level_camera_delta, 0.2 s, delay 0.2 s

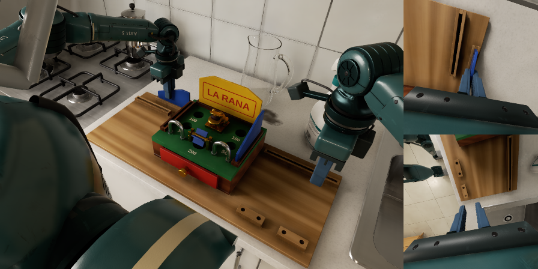R 217 396 321, 0 100 0, 55 0 83, 22. L -96 549 768, 0 100 0, 55 0 84, 6. Base. Camera 1515, 1 69 72, 100 -2 0

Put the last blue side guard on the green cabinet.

R500500500500500500500 L501492499500500500494 B500500500
